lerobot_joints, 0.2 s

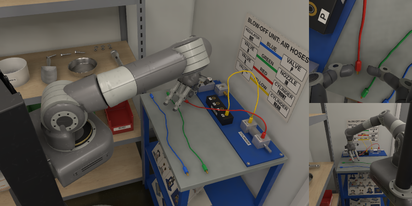R joints 26 74 58 79 139 -78 61, 689 84 34, -5 0 -100, -100 -6 5, 26, tips 0 -26 158, 30 125 157, 0 23 160, -30 124 157. Torso joints 855. Base. Camera -125 -590 870, 51 58 -64, 75 -66 1
{"j1.pos": 25.6, "j2.pos": 73.9, "j3.pos": 58.4, "j4.pos": 78.5, "j5.pos": 138.9, "j6.pos": -78.5, "j7.pos": 60.7, "grip.pos": 17, "thumb_x.pos": 0.0, "thumb_y.pos": -25.7, "thumb_z.pos": 158.2, "index_x.pos": 30.3, "index_y.pos": 124.7, "index_z.pos": 156.8, "middle_x.pos": 0.0, "middle_y.pos": 23.5, "middle_z.pos": 160.5, "ring_x.pos": -30.3, "ring_y.pos": 124.4, "ring_z.pos": 157.3, "t1.pos": 854.6, "forward.pos": 0.0, "left.pos": 0.0, "turn_left.pos": 0.0}

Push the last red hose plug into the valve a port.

{"j1.pos": 24.3, "j2.pos": 75.4, "j3.pos": 57.4, "j4.pos": 77.3, "j5.pos": 137.8, "j6.pos": -77.1, "j7.pos": 61.1, "grip.pos": 17, "thumb_x.pos": 0.0, "thumb_y.pos": -25.6, "thumb_z.pos": 158.2, "index_x.pos": 30.3, "index_y.pos": 124.7, "index_z.pos": 156.7, "middle_x.pos": 0.0, "middle_y.pos": 23.5, "middle_z.pos": 160.4, "ring_x.pos": -30.3, "ring_y.pos": 124.4, "ring_z.pos": 157.4, "t1.pos": 854.5, "forward.pos": 0.0, "left.pos": 0.0, "turn_left.pos": 0.0}
